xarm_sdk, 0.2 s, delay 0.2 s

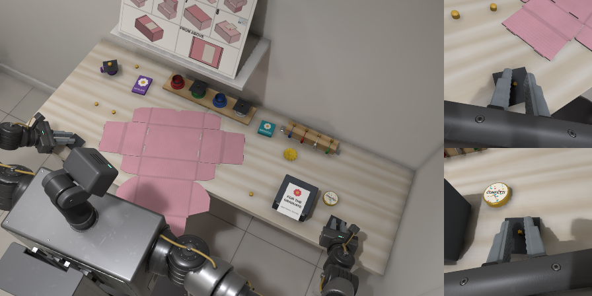R 432 -634 818, 82 6 -57, 7 -100 0, 19. L 369 359 828, 58 -53 -62, -67 -74 0, 19. Camera -146 -412 2138, 46 16 -87, 38 -93 3
right.set_servo_cartesian([431.9, -633.9, 818.2, -179.6, -55.1, 3.7])
right.set_gripper_position(143)
left.set_servo_cartesian([368.7, 359.0, 828.3, -179.7, -52.0, -42.5])
left.set_gripper_position(146)

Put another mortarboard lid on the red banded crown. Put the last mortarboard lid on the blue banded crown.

right.set_servo_cartesian([432.0, -632.4, 813.6, -179.6, -55.1, 3.6])
left.set_servo_cartesian([370.9, 358.0, 820.9, -179.8, -52.0, -42.5])
